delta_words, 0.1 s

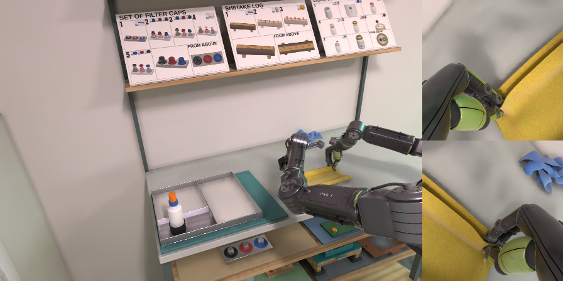R 512 671 1086, 5 99 -13, -36 14 92, 0, tips 19 46 122, 24 54 125, 6 50 123, -10 42 57, -22 42 52. L 306 673 1031, 1 99 -13, 13 -14 -98, 0, tips 17 -44 125, 26 -50 126, 6 -46 124, -10 -42 58, -22 -42 52. Base. Camera 699, -4 41 91, 100 9 0

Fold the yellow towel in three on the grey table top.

R left 1 up 7 away 3 open 12t497487502i500506500m500510502r500498509l501498507 L left 1 up 6 away 3 open 4t498505500i499493501m500492501r500501505l501503507 B500500500
